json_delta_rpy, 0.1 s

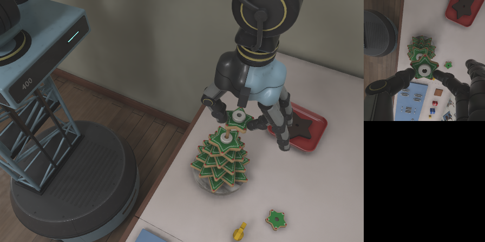R 716 -13 277, 0 2 -100, 100 8 0, 38, tips 0 -32 176, 30 97 176, 0 29 178, -30 98 175. Camera 746 -380 759, -23 54 -81, 92 39 0

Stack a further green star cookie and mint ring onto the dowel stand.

{"arm": {"position": {"x": -3.6, "y": -0.2, "z": -3.7}, "grip": 0.16}}
